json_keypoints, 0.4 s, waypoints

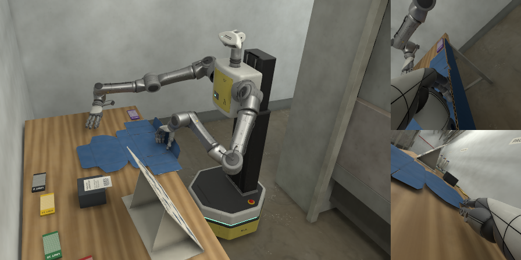R 828 -252 -12, 16 37 -91, 36 84 40, 38, tips 30 105 101, 29 152 109, 4 165 110, -19 156 105. L 516 94 20, 20 3 -98, -19 98 -1, 59, tips 12 -13 134, 25 -88 136, 7 -88 135, -11 -90 132. Base. Camera 1030 1543 1009, -38 -78 -50, -91 41 5
{"right": {"points": [808.3, -296.8, 97.9, 817.4, -276.6, -23.5, 838.3, -228.1, -0.1], "thumb": [30.4, 104.6, 101.2], "index": [28.8, 151.7, 108.9], "middle": [4.4, 165.5, 110.2], "ring": [-19.1, 156.0, 105.4]}, "left": {"points": [491.7, 89.9, 137.5, 508.3, 132.4, 19.8, 523.1, 54.9, 20.3], "thumb": [12.4, -13.0, 133.8], "index": [24.8, -87.9, 135.7], "middle": [6.6, -88.3, 135.3], "ring": [-11.2, -89.6, 131.6]}, "base": [0.0, 0.0, 0.000]}

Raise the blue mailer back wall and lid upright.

{"right": {"points": [808.1, -296.7, 98.0, 817.2, -276.5, -23.4, 838.1, -228.1, -0.1], "thumb": [30.3, 104.5, 101.0], "index": [29.2, 154.8, 104.7], "middle": [4.5, 165.6, 110.2], "ring": [-19.1, 156.1, 105.4]}, "left": {"points": [491.8, 89.7, 132.0, 507.3, 132.8, 14.2, 521.7, 54.7, 14.3], "thumb": [12.2, -12.9, 133.8], "index": [26.0, -89.1, 135.1], "middle": [6.6, -88.0, 135.3], "ring": [-11.2, -89.4, 131.5]}, "base": [-0.2, 0.0, 0.000]}
